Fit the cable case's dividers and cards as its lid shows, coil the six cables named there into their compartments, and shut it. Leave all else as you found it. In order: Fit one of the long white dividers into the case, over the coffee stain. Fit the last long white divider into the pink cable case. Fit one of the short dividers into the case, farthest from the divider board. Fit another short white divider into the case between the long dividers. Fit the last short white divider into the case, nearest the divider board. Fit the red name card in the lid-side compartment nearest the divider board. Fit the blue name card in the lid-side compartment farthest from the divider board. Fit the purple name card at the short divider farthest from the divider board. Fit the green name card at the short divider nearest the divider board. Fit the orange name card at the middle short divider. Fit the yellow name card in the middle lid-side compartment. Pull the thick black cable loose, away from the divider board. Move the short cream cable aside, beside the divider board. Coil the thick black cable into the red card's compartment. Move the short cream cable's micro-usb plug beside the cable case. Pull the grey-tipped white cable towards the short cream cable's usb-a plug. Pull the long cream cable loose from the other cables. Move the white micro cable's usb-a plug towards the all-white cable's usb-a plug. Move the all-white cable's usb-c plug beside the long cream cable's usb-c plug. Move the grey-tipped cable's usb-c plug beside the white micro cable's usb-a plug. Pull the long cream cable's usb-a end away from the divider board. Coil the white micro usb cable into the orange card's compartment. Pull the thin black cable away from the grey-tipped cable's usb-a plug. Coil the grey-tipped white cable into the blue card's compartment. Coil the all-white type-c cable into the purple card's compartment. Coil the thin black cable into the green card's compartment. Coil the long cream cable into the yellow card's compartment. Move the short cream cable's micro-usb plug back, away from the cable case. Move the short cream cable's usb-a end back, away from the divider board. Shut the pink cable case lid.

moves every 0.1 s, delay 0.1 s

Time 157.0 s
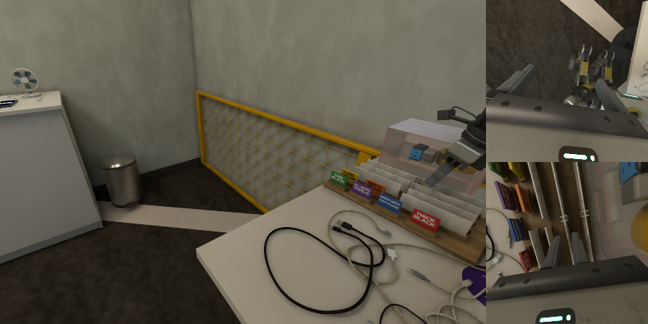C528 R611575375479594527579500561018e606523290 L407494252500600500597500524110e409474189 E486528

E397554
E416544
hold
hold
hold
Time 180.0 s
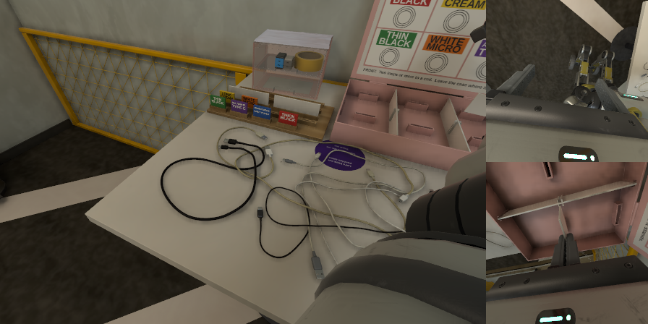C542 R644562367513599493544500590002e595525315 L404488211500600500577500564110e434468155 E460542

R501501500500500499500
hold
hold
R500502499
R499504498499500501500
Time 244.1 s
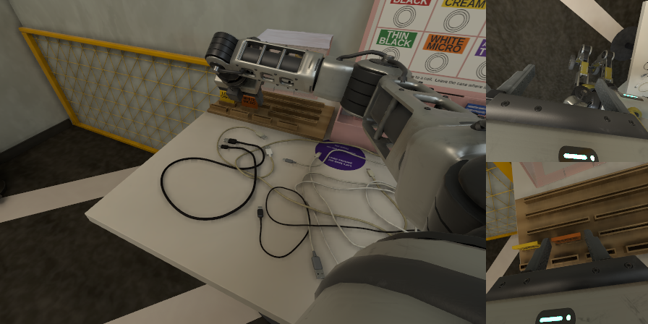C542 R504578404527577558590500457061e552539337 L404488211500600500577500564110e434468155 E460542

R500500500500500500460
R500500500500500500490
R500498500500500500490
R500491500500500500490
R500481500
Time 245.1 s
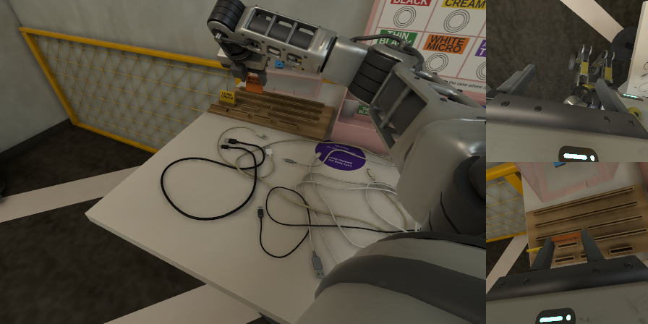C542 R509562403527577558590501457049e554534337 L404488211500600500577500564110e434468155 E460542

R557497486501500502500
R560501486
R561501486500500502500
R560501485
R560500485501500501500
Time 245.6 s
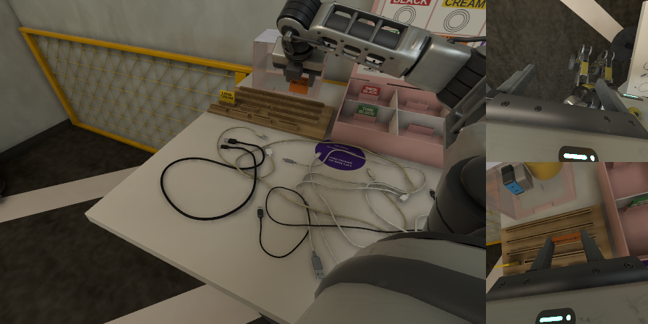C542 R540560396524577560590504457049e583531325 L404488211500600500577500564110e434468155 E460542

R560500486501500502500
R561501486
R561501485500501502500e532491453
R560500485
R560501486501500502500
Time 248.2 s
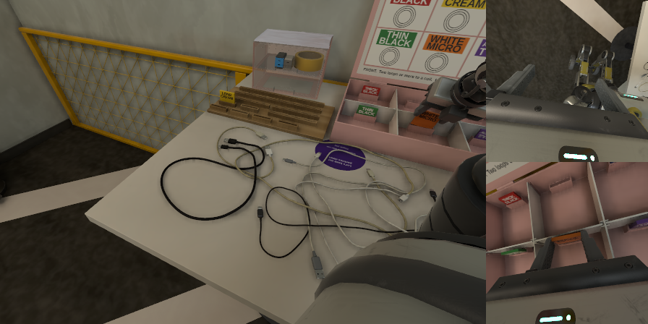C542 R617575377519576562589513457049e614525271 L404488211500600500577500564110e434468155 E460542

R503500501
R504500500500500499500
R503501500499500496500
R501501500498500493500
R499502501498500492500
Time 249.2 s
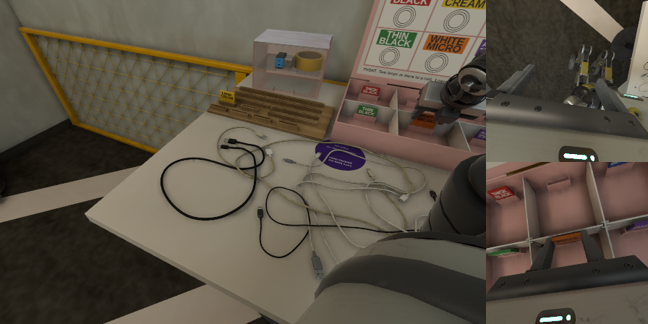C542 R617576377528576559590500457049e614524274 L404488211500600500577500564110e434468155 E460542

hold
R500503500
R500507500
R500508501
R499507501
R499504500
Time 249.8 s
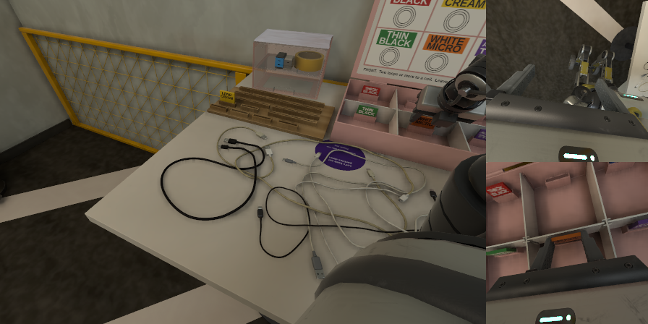C542 R617579377528576559590500457049e614524275 L404488211500600500577500564110e434468155 E460542

R500502500500500500510
R500502500499500500509
hold
hold
R500497500
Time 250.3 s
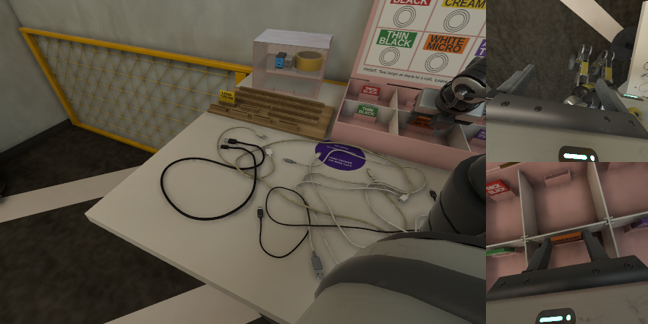C542 R617580377528576558590500457058e613524275 L404488211500600500577500564110e434468155 E460542

R500487500
R499475500500500500503
R491466502
R479466505
R461477510501500500500e497500517
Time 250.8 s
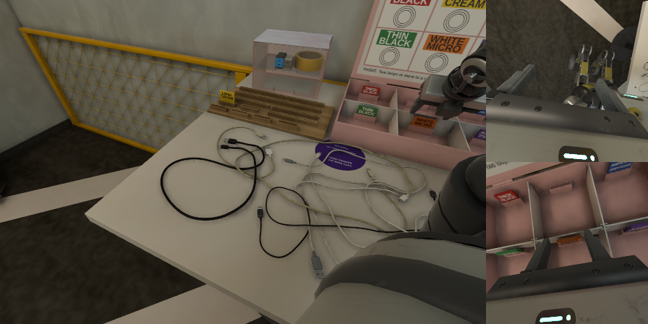C542 R616571377528576558590500456061e613522275 L404488211500600500577500564110e434468155 E460542

R447490515e495504527
R439496517501500500500e492505535
R438497517501500499500
R438497516
R438498516501500500500
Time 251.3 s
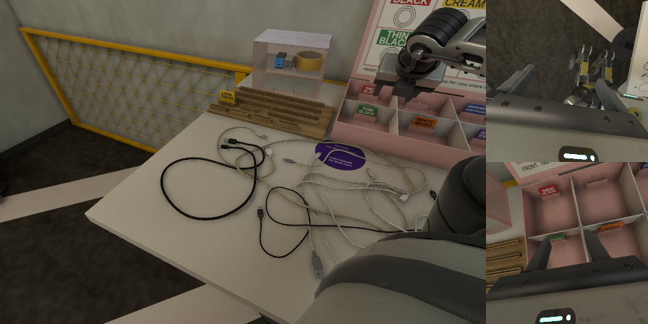C542 R589564385529575559590500456061e610523290 L404488211500600500577500564110e434468155 E460542

R439497517502500500500
R439497517
R439497516501499499500
R438497516
R438497516501500500500
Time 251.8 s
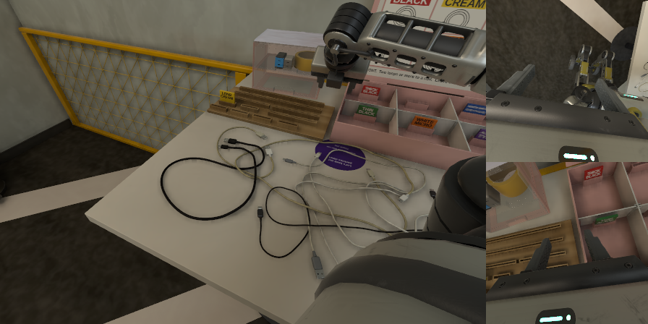C542 R556562393529574561590500457061e596528314 L404488211500600500577500564110e434468155 E460542

R438497517501500500500e451507538
R439497517502500499500
R439496516
R438498515
R438497516501499500500
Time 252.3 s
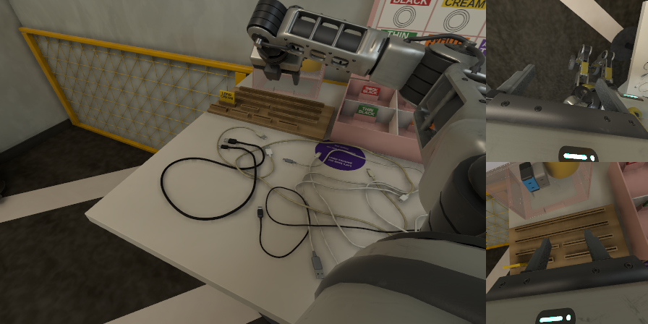C542 R523561402530572562590500456061e569532333 L404488211500600500577500564110e434468155 E460542

R438497517
R440499516502499500500
R449508513
R463519510
R480526506501500500500
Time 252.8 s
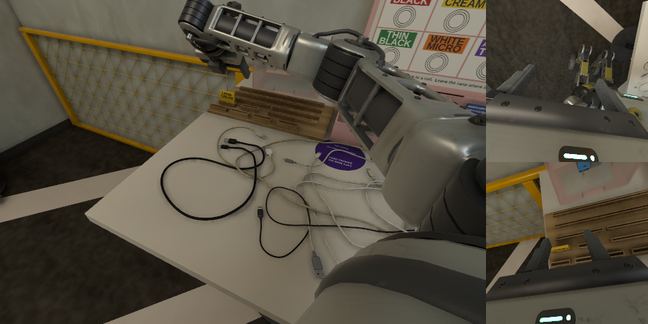C542 R492561410530571564590500457061e537532339 L404488211500600500577500564110e434468155 E460542

R493526502
R500516500
hold
hold
hold
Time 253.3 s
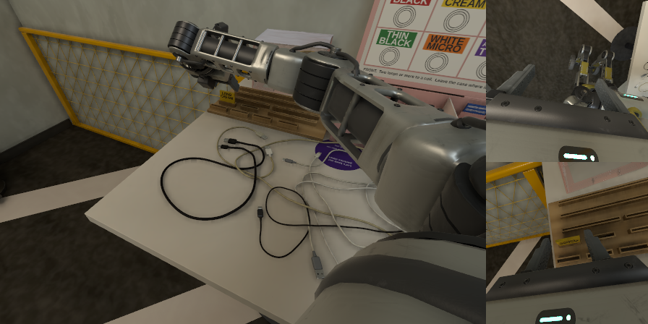C542 R487570412530570564590500457061e532536338 L404488211500600500577500564110e434468155 E460542

R500509502
R500518503499500499500
R500520502
R500516500
R499509500
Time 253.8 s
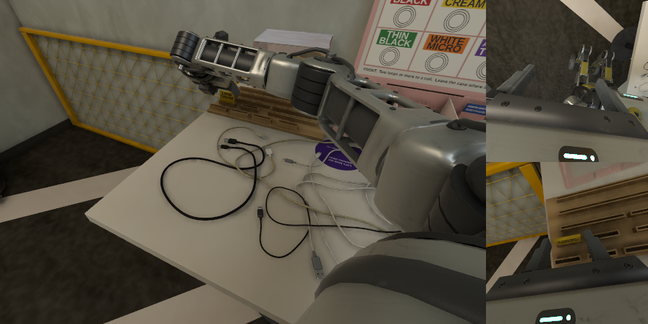C542 R487576412531571563590499457061e531538338 L404488211500600500577500564110e434468155 E460542

R499503500500500501460
R500500500500500500460
R501500500500500500460
R500501500500500500490
R500499500500500500490
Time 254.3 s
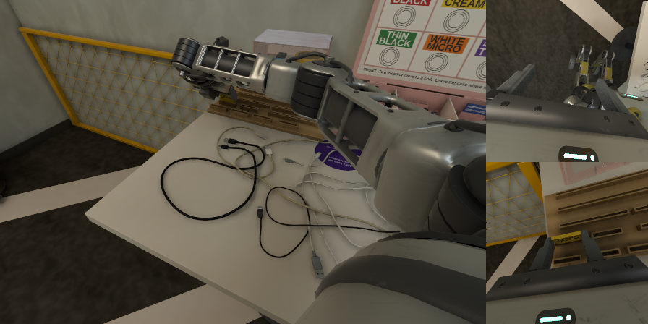C542 R487578412531571564590500457049e531539338 L404488211500600500577500564110e434468155 E460542

R500491500500500500490
R500480500
R500468500
R503462500
R520467500
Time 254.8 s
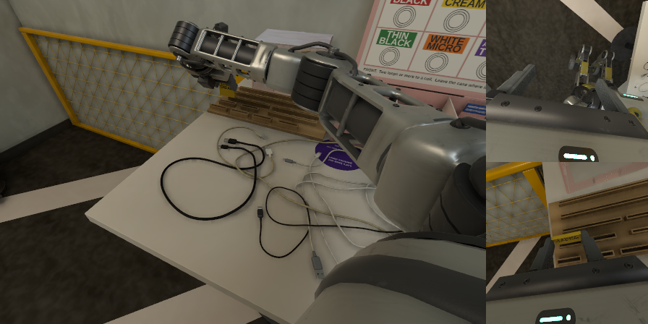C542 R487568412530571564590500457049e531536338 L404488211500600500577500564110e434468155 E460542

R539478499
R554490499500500501500
R560497499501500502500
R563500499
R563500499500500501500
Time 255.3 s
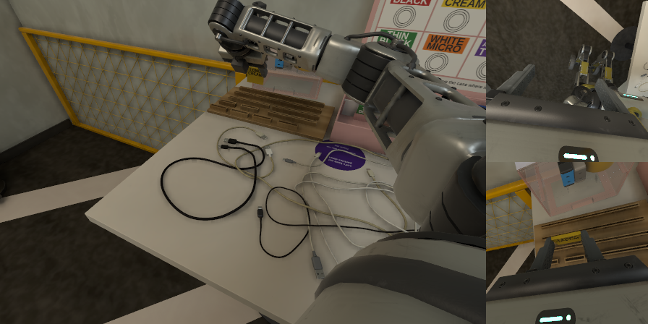C542 R511560412529571565590502457049e552533338 L404488211500600500577500564110e434468155 E460542

R563500499500500501500
R563500499501500502500
R563500499
R563500498500501501500
R562501498500501501500
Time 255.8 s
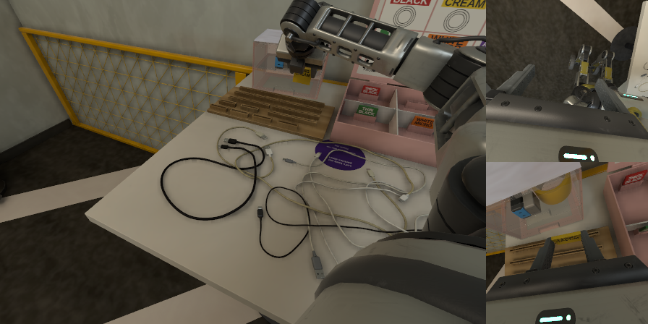C542 R545560411527571565590505457049e579532328 L404488211500600500577500564110e434468155 E460542

R562500499501500502500
R563500499
R563500499501500501500
R563500499
R563500498501500501500e519494476
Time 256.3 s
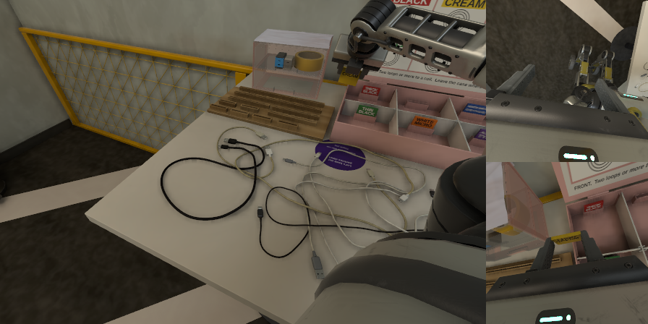C542 R578560410526571566590507457049e597527312 L404488211500600500577500564110e434468155 E460542

R563500498501500502500e516498477
R563500498
R563500499500501501500
R563500499500501501500
R562501499501500501500
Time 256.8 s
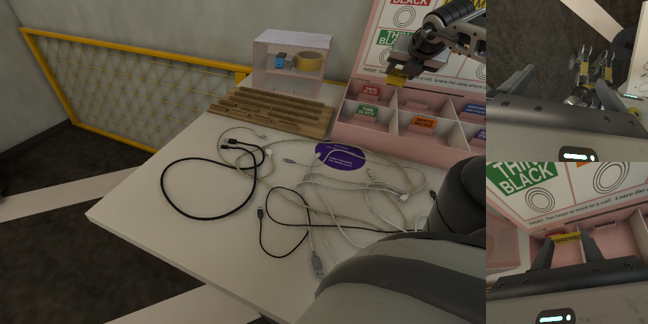C542 R612560410524571566589510457049e604525302 L404488211500600500577500564110e434468155 E460542

R557503498501500501500
R539513499
R518524500
R505528500
R501525499500500500500
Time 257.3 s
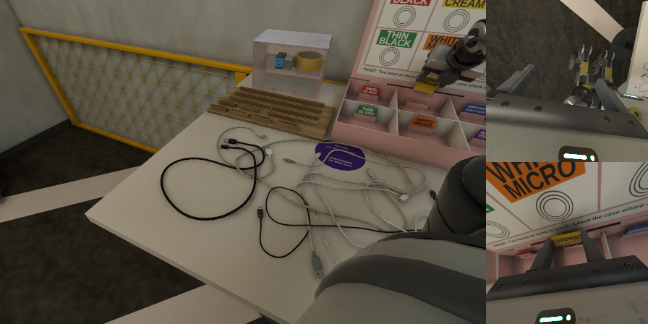C542 R633567409523570567589512457049e605526301 L404488211500600500577500564110e434468155 E460542

R500515500
hold
hold
hold
R499501499
R499503498
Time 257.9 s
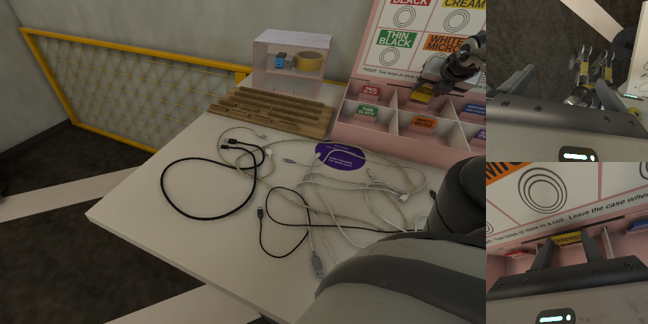C542 R633573409523570567589512457049e604526302 L404488211500600500577500564110e434468155 E460542

R500505498
R500505499500499501500
R500504500
R500503501
R500503502
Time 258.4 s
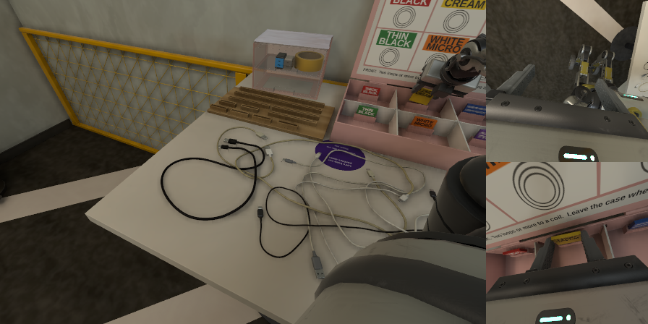C542 R633574408522570568590513457049e605526302 L404488211500600500577500564110e434468156 E460542

R501503503499500500500
R502503502
R503503500
R502500499499500497500
R500501500498500494500
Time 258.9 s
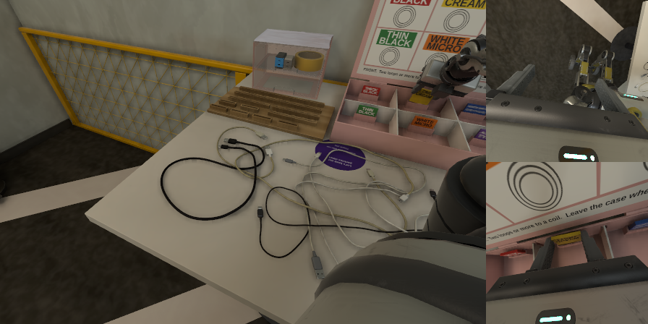C542 R634575409523571567590512457049e604527302 L404488211500600500577500564110e434468155 E460542

R499502500497500492500
R498503500497500493500
R498503500497500495500
R499503500
R499502500
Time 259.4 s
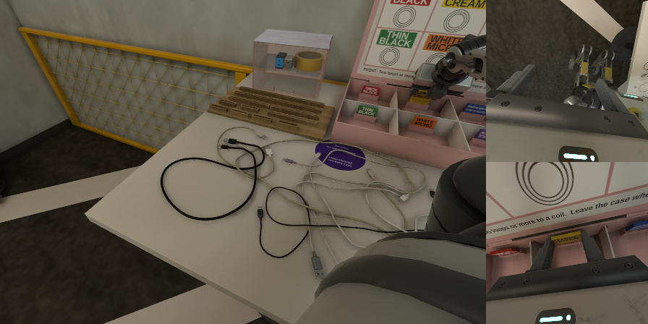C542 R633576409530571563590500457049e603526304 L404488211500600500577500564110e434468155 E460542

hold
hold
R500504500
R500507500
R499508500
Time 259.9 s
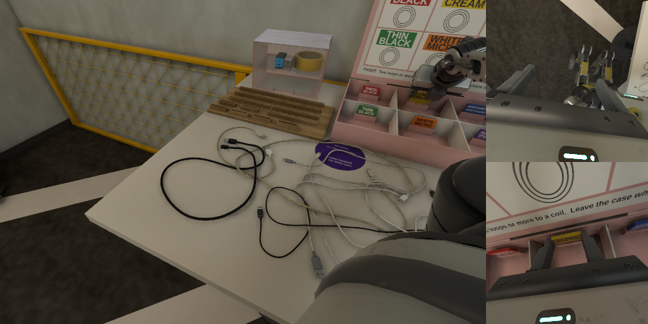C542 R633577409531571563590500457049e603526304 L404488211500600500577500564110e434468155 E460542

R499507500
hold
R500502500500500500510
R500501500500500500509
hold
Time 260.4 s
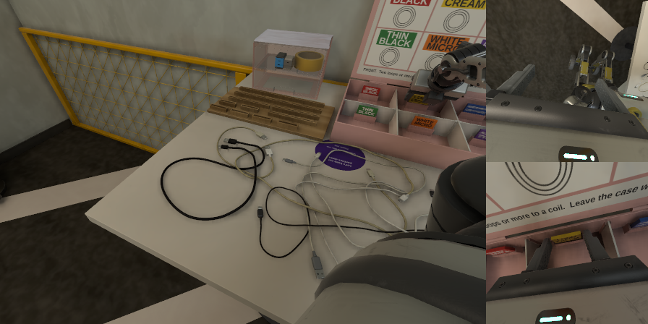C542 R632580409531571563590500457059e603526304 L404488211500600500577500564110e434468155 E460542

hold
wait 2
R500487500e502501497
R499472499500500500472e504501494
R495460495499500501500
R486458490497499501500
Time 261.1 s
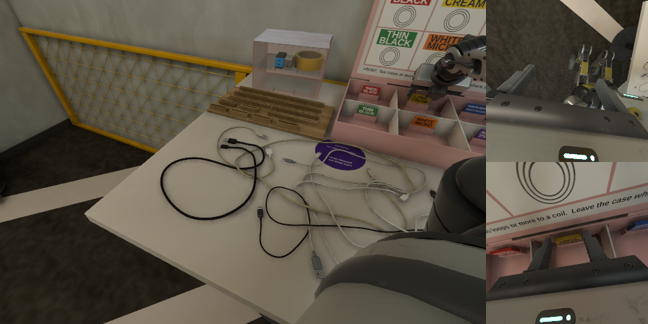C542 R632574409530571564590500457040e604526303 L404488211500600500577500564110e434468155 E460542

R468471477494497502500
R451487465491495502500e512492475
R443496458490495503500e512495473
R441499457489495504500e508495480
R441500457489495504500e505495486
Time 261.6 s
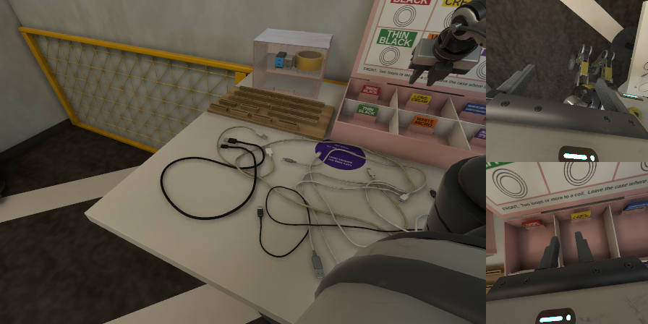C542 R614561395525579557593498462030e609523293 L404488211500600500577500564110e434468155 E460542

R440500457489494503500e503497490
R440499456489494504500e502497493
R440500456488495504500e500499500
R440499456488495504500e498500506
R440499456488494504500e495502513
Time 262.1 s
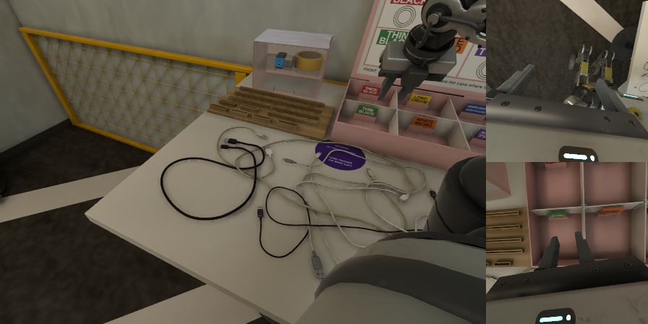C542 R583560373515589543596498471030e610521287 L404488211500600500577500564110e434468156 E460542

R440499456489494504500e494502516
R440499457489495504500e491504523
R441499457488495504500e487507530
R445499460489495504500
R457499468491496503500
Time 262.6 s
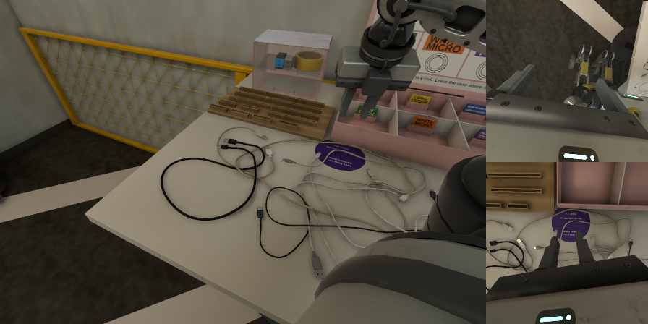C542 R552559350506596526598499481030e607523297 L404488211500600500577500564110e434468155 E460542

R471500478494497502500
R484501489
R494501496498499501500
hold
R500500500
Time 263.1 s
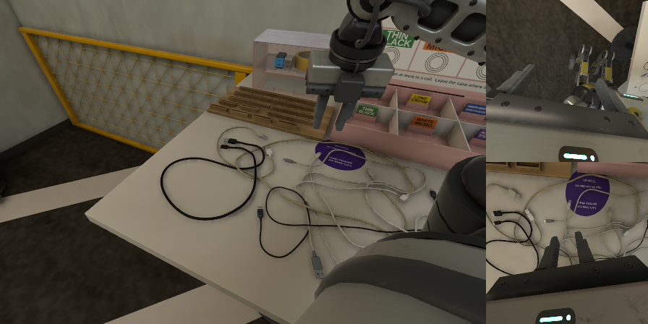C542 R538558340503598518599500486030e602525306 L404488211500600500577500564110e434468155 E460542

B500500499
B500500490
B500500474
L500500501 B500500457
R501500500 B500500444
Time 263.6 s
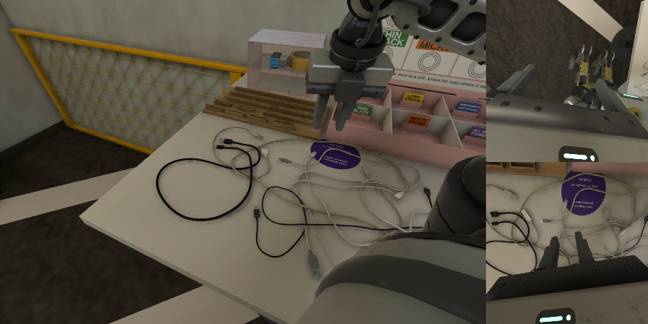C542 R538558340502598517599500486030e602525306 L404488211500600500577500564110e434468155 E460542

R501500500500501500500 B500500436
B500500435
B500500441
B500500453
B500500469
